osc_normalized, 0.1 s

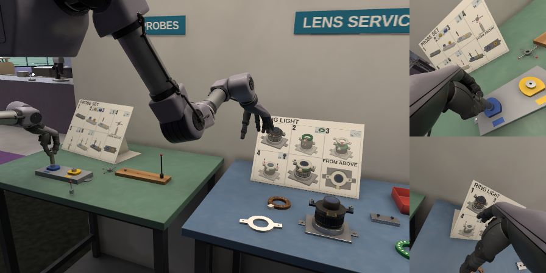R 584 -428 1120, 7 3 -100, 91 -41 5, 96, tips 15 -12 123, 26 105 124, 5 106 125, -16 106 122, -40 102 103. L 390 410 982, -1 0 -100, -100 -7 1, 10, tips 16 -33 124, 21 -58 125, 5 -58 125, -12 -43 56, -28 -40 51. Base. Camera -449 -623 1399, 90 34 -28, 36 -93 2

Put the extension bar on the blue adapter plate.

[0.000, 0.000, 0.000, 0.000, 0.000, 0.000, -1.00, 0.000, 0.000, 0.000, 0.000, 0.000, 0.000, 0.000, 0.000, 0.000, 0.000, 0.000, 0.000, 0.000, 0.000, 0.000, -0.005, -0.002, 0.001, -0.001, -0.002, -0.295, 1.00, 0.000, 0.000, 0.000, 0.000, 0.000, 0.000, 0.000, 0.000, 0.000, 0.000, 0.000, 0.000, 0.000, 0.000, 0.000, 0.000, 0.000, 0.000]
